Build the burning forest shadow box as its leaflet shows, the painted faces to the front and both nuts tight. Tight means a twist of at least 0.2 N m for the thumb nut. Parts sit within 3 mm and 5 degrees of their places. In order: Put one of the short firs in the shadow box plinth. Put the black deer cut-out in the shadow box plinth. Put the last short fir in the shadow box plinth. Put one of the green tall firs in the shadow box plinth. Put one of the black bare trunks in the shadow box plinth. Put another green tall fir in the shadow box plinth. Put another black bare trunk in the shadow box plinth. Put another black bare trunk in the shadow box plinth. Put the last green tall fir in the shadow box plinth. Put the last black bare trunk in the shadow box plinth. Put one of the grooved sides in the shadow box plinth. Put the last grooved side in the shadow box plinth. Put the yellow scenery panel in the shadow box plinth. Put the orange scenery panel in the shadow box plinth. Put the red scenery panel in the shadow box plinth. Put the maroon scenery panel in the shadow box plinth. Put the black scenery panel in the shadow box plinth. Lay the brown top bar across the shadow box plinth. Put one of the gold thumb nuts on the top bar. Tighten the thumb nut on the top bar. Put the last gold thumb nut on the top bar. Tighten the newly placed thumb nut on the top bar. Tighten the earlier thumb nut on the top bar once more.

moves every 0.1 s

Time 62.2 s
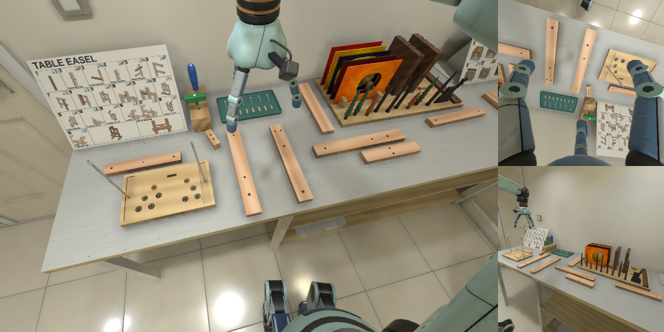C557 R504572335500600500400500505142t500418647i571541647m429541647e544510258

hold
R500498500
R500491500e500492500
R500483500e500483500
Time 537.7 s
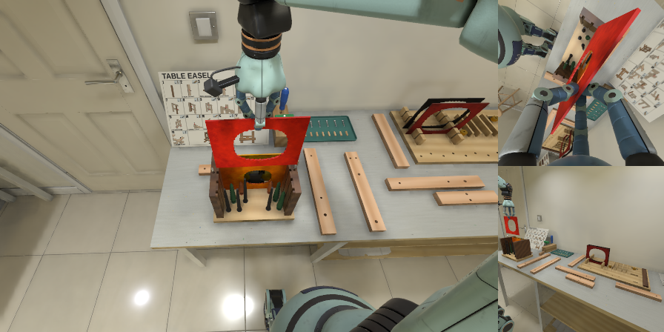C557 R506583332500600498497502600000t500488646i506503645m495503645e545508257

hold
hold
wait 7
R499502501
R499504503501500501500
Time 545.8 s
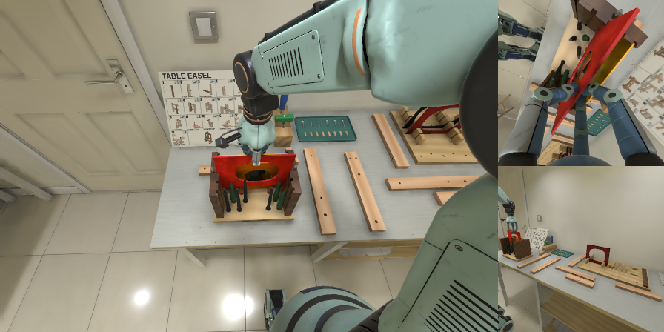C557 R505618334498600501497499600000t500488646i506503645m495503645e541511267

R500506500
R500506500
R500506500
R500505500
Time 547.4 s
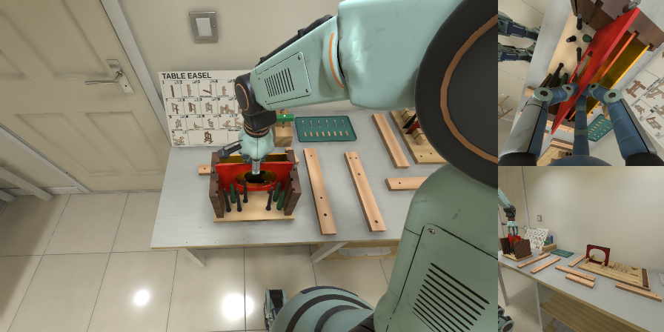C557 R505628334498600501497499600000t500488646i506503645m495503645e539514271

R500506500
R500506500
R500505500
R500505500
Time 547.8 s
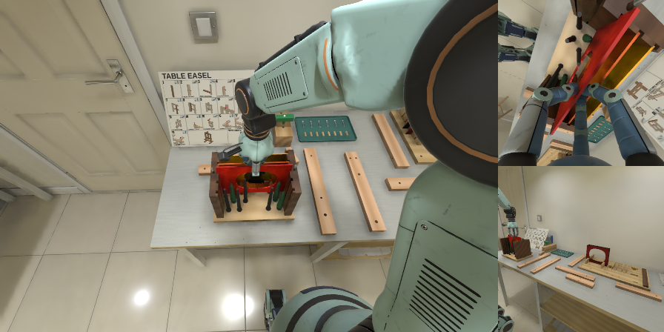C557 R505631334498600501497499600000t500488646i506503645m495503645e538514272

R500506500
R500506500
R499506500
R499506500
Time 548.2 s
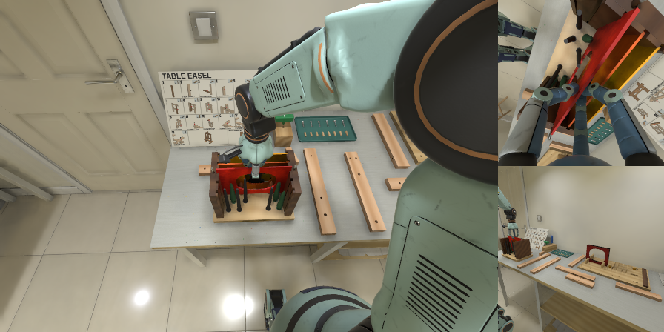C557 R505633334498600501497499600000t500488646i506503645m495503645e537515274

R500506500
R501506500
R500506501
R500506501
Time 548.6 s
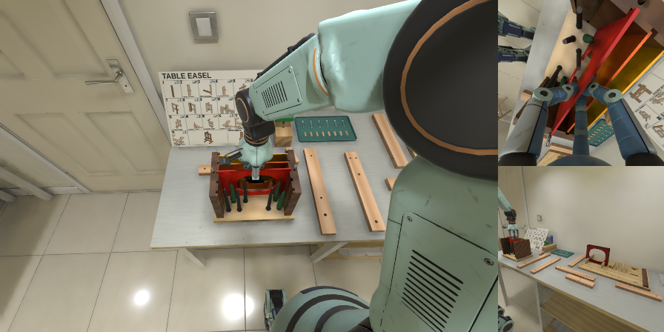C557 R505636334498600501497499600000t500488646i506503645m495503645e536516276

R500505500
R499505499
R499504499
R500503500
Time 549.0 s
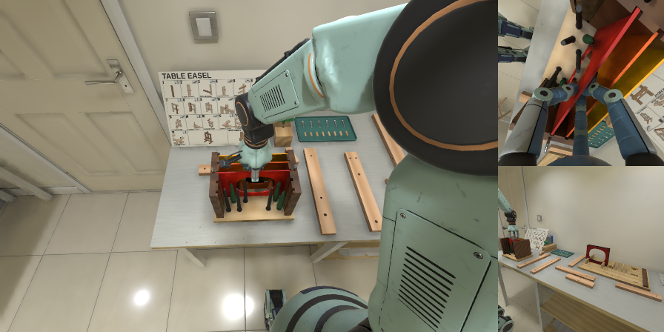C557 R504638334498600501497499600000t500488646i506503645m495503645e536517277

R500502500
hold
R500501500
R500502500
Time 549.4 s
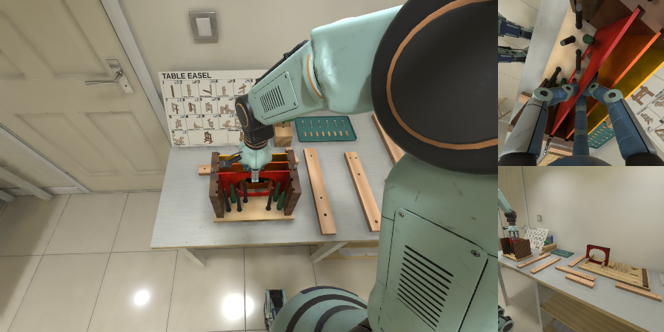C557 R504639334498600501497499600000t500488646i506503645m495503645e536517277

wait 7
R500500499t500512494i485492490m515491490
R501499499t500504498i495497497m505497497
R501495500t500499500i501500500m499500500
R501489500t500497500i503501500m497501500
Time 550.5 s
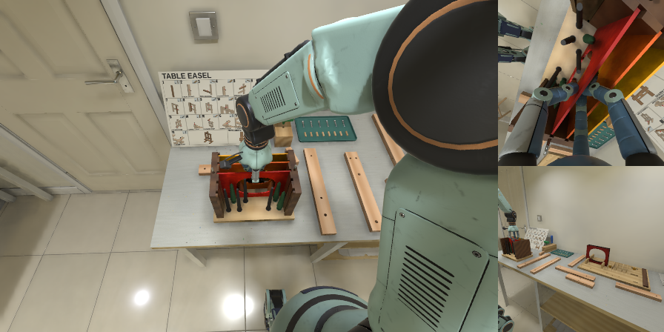C557 R505638334498600501497499600002t500487646i507504646m494504646e536517276

R500482500t500495500i504502500m496502500
R501476501t500499500i502501500
R504469503t500493500i508505500m490505500
R509463506t500496500i508505500
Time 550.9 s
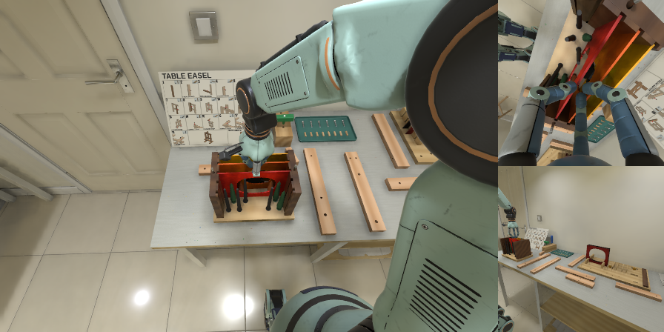C557 R506628334498600501497499600011t500483646i511506646m490506646e539514271

R515463510
R521468512i504502501
R529477513
R536487512501500499500
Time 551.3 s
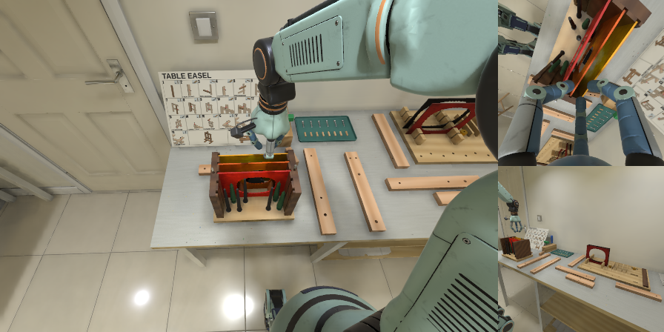C557 R515614339498600501497499600024t500480646i517510646m483510646e544511267

R542493513
R544495514
R542497514
R541498513501500499500
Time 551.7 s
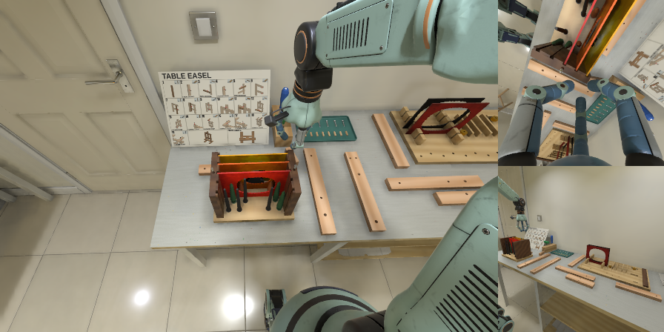C557 R533612345498600502497498600025t500480646i518510647m482510646e548511267

R541497514
R542496514501501499500
R542496514
R543496514501500499500
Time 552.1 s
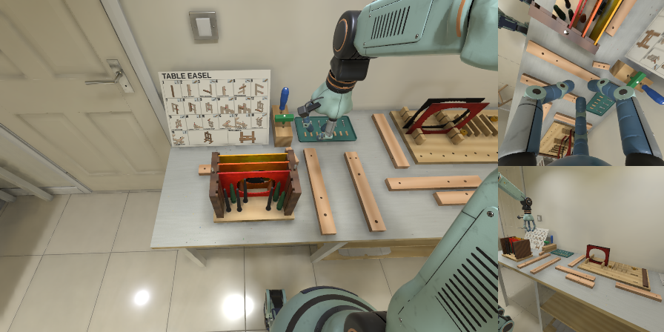C557 R549611350498600503498497600025t500480646i518510647m482510646e553512269

R542495513
R539495511501500499500
R532496510
R526496509501500499500
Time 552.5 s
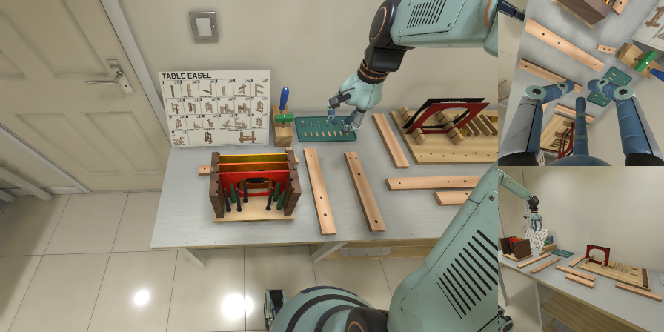C557 R568608356499600504498496600025t500480646i518510647m482510646e557513273

R518498507
R511499505501500499500
R505499502
hold
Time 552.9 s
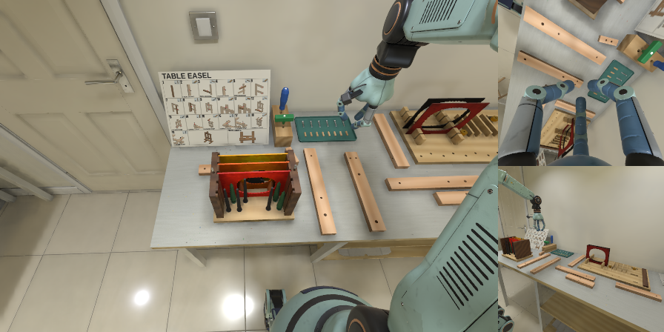C557 R574607358500600505498495600025t500480646i518510647m482510646e559514274

R500500500
hold
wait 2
B500499500
B500497500
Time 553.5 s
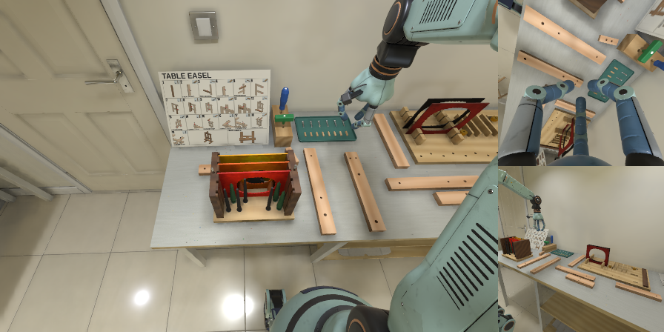C557 R574607358500600505498495600025t500480646i518510647m482510646e559514274

B501495500
B501493500
B501490500
B501487500
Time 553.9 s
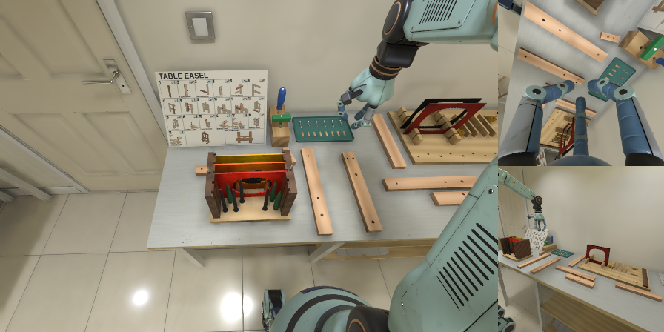C557 R574607358500600505498495600025t500480646i518510647m482510646e559514274

B501484500
B502482500
B502480500
B502478500
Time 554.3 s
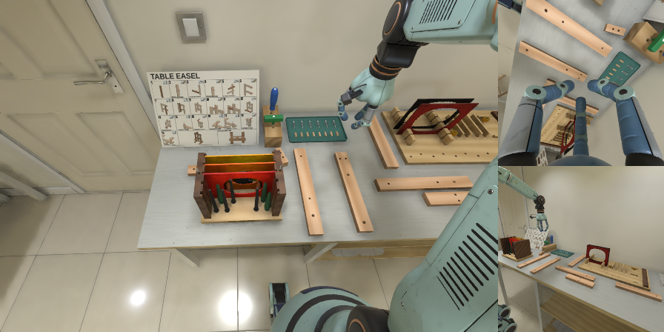C557 R574607358500600505498495600025t500480646i518510647m482510646e558514274

B503476500
B503474500
B503471500
B503469500
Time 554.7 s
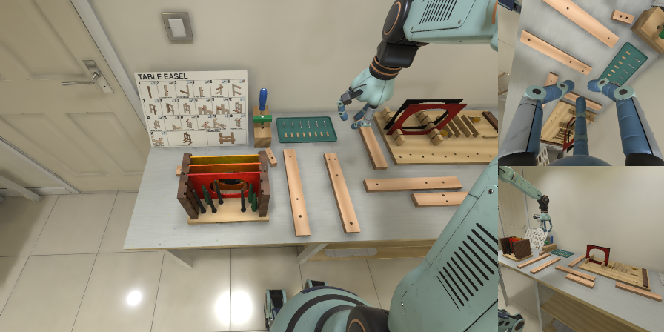C557 R574607358500600505498495600025t500480646i518510647m482510646e557514274

B503467500
B503467500
B503466500
B504464500
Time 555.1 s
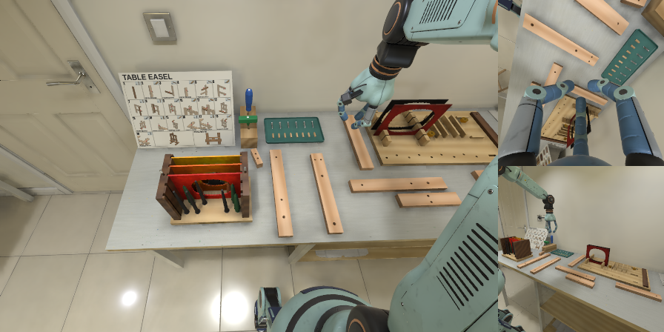C557 R574607358500600505498495600025t500480646i518510647m482510646e559514274

B504462500
B504461500
B504461500
B504461500
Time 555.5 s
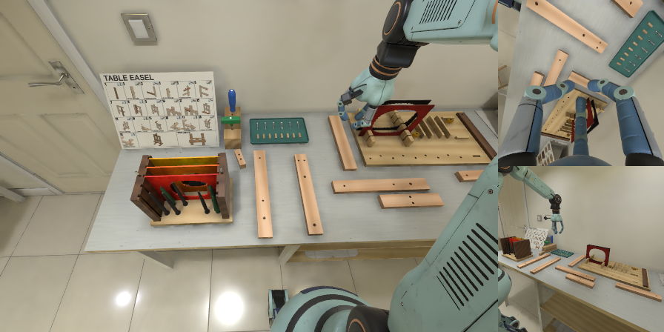C557 R574608358500600505498495600025t500480646i518510647m482510646e557514274

B504461500
B504460500
B504460500
B504460500
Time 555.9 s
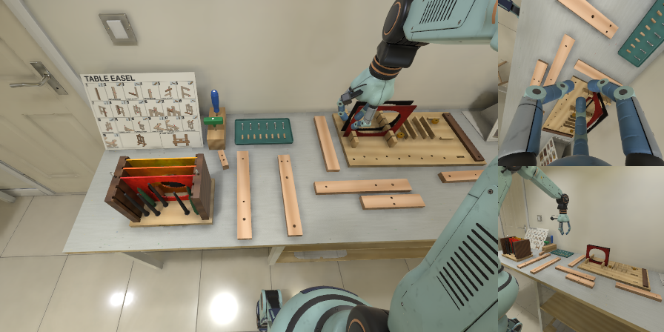C557 R574607358500600505498495600025t500480646i518510647m482510646e559514274

B504460500
B504460500
B504461500
B504462500
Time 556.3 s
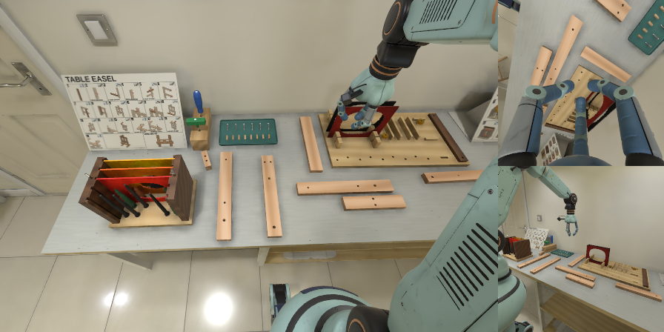C557 R574608358500600505498495600025t500480646i518510647m482510646e557514274

B504463500
B503464500
B503466500
B503467500
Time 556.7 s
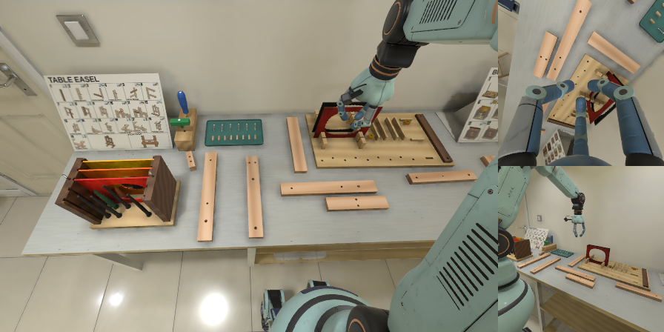C557 R574607358500600505498495600025t500480646i518510647m482510646e557514274

B503469500
B503470500
B503472500
B503474500
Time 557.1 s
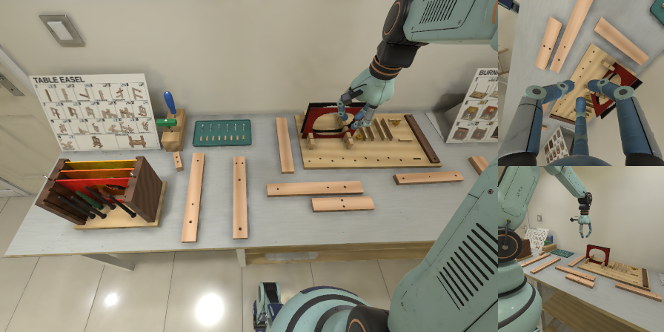C557 R574608358500600505498495600025t500480646i518510647m482510646e557514274

B503477500
B502479500
B502481500
B502483500
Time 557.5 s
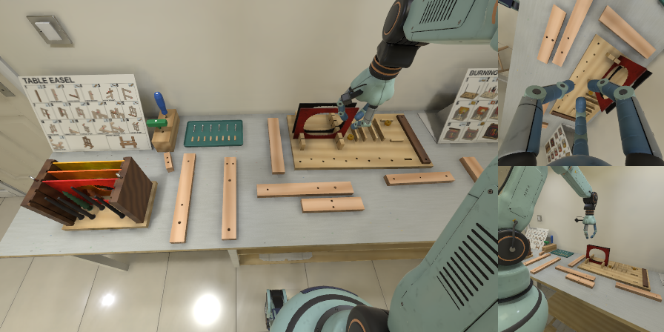C557 R574607358500600505498495600025t500480646i518510647m482510646e558514274

B501485500
B501488500
B501491500
B501494500
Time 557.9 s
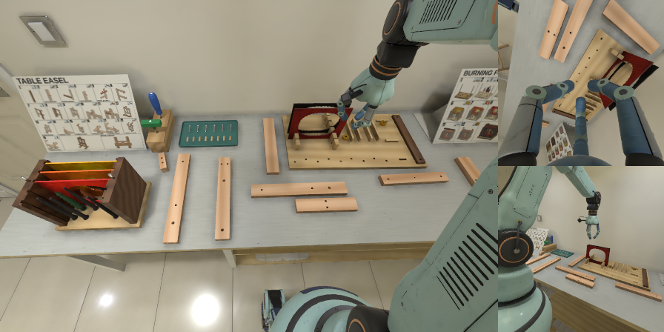C557 R574607358500600505498495600025t500480646i518510647m482510646e558514274

B500496500
hold
hold
hold
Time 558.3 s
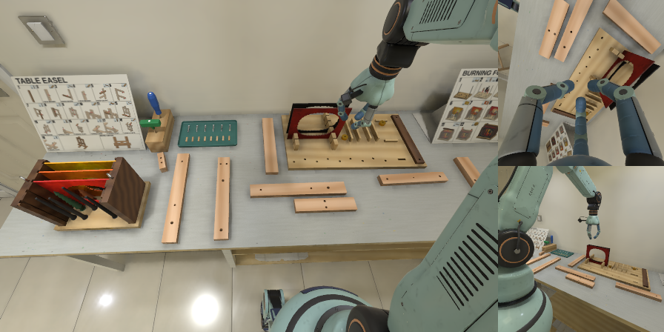C557 R574607358500600505498495600025t500480646i518510647m482510646e559514274

hold
hold
hold
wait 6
R500502505
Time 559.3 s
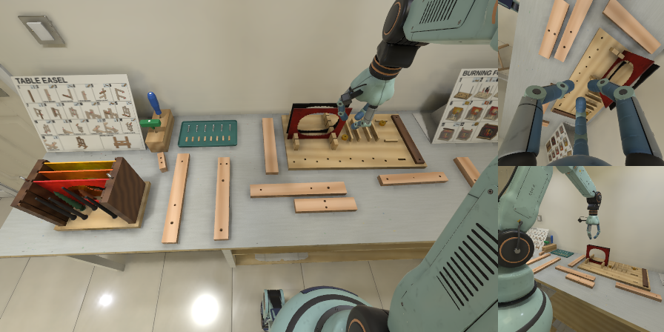C557 R574607358500600505498495600025t500480646i518510647m482510646e559514274

R500505510
R499508516501500500500
R498509523t500501500i499499500m501500500
R499511530501501500500i499500500
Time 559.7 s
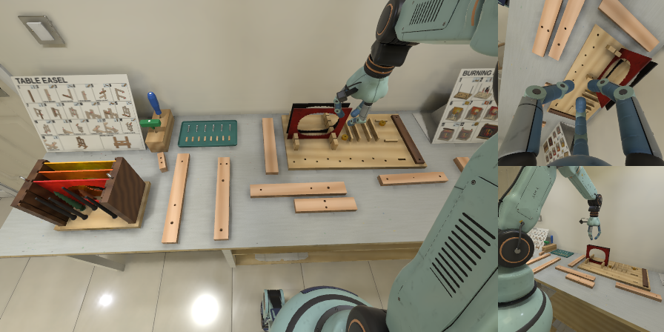C557 R573610365500600506498494600024t500480646i518510647m482510646e560517280

R500513536502501500500
R501516539
R501519539502501500500
R501520539502501500500
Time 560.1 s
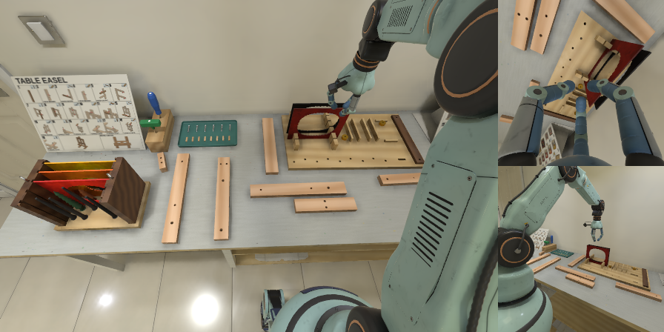C557 R574617381500600508499492600023t500481646i517510647m483510646e561528294

R500519540503500500500i499499500
R499519537
R499520532502501500500
R500520526
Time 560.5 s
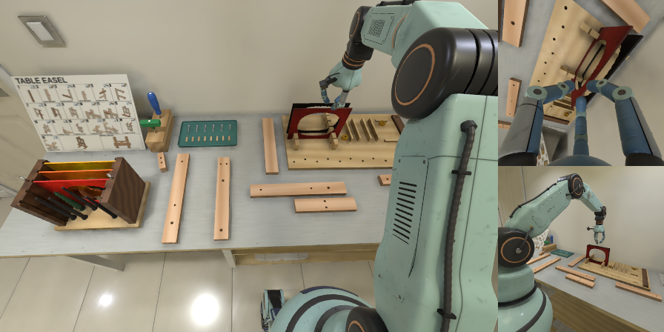C557 R574624395500600509499491600022t500481646i516509647m483510646e562542307

R500519520
R499514514
R499510510
R500505505
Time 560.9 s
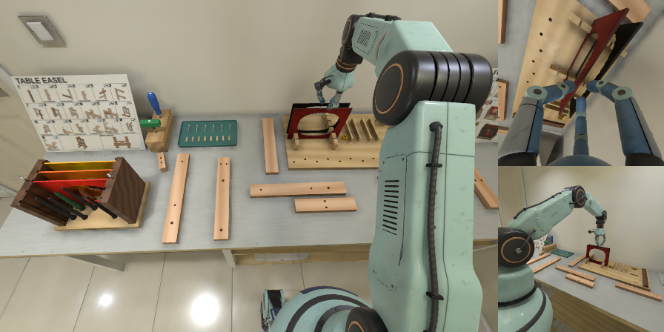C557 R574632403500599510500490599022t500481646i516509647m483510646e563550313

R500502501
hold
Ri501500500
hold
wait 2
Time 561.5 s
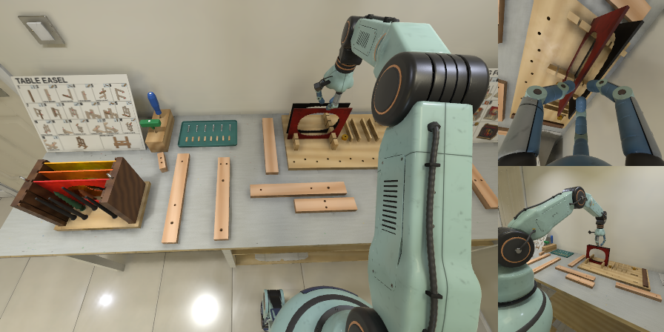C557 R574633404500599511500489599023t500481646i517509647m483510646e563551313

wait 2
R501502501
R502505501500499500500
R501507500
R500507500
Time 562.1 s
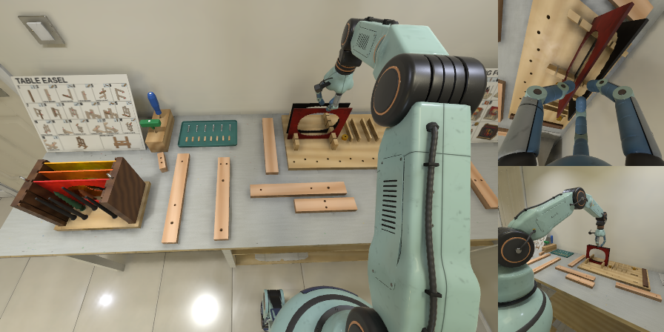C557 R574634404500599511499489599023t500481646i517509647m483510646e563551313

R500508500
R500508500
R500507500
R500507500
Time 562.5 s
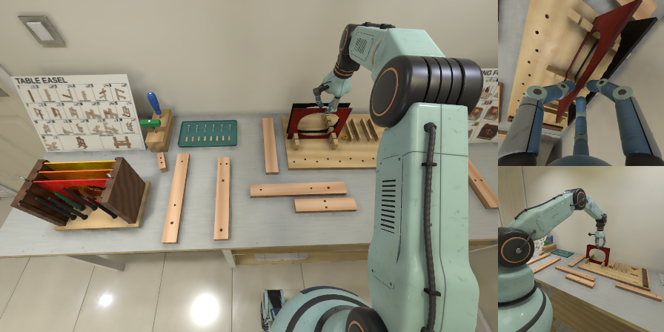C557 R574637404500599511499489599023t500481646i517509647m483510646e563552314

R500506500
R500504501
R500503501
hold
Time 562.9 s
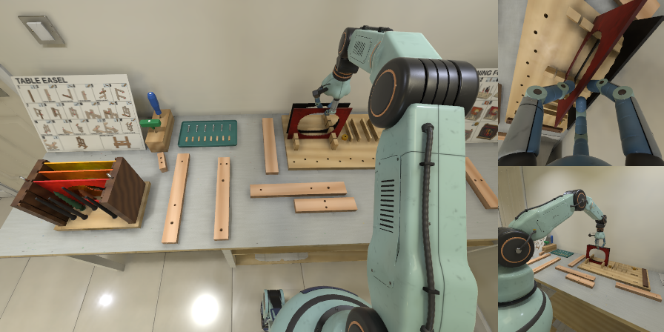C557 R574640404500599511499489599023t500481646i517509647m483510646e563553315

hold
Rt500505500i495498500m503498500
hold
Rt500505500i495498500m503498500
